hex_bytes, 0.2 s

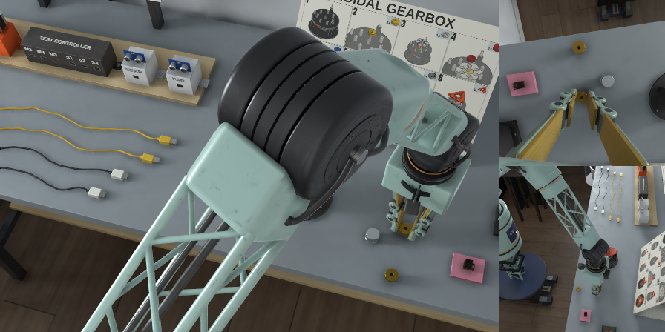R 246 1167 556, 0 100 0, -84 0 54, 24. Camera 1204, -5 86 51, 100 6 0

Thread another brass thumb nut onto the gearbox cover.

800800800800800800EDD
